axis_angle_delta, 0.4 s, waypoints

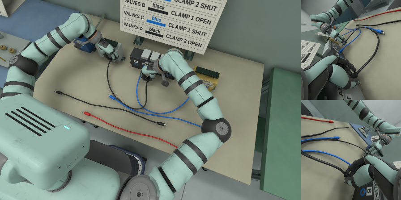R 566 -86 44, -1 0 -100, 1 100 0, 8, tips 11 29 104, 20 50 105, 5 50 105. L 616 135 45, 0 0 -100, 2 100 0, 18, tips 15 -24 105, 22 -55 105, 5 -55 106. Base. Camera 227 -218 687, 35 12 -93, 33 -94 0

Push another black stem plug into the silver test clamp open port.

right position: -0.1 0.0 -0.1; gripper: 0.0; thumb: 0.3 2.2 -0.9; index: -0.1 -0.8 -0.3; middle: 0.0 -1.2 -0.6
left position: 0.0 0.0 0.0; rotation: -0.02 1.00 0.01 0.1; gripper: 2.5; thumb: -0.2 0.3 -0.1; index: -0.2 -0.4 -0.1; middle: 0.0 -0.3 0.0
base: 0.0 0.0 0.0
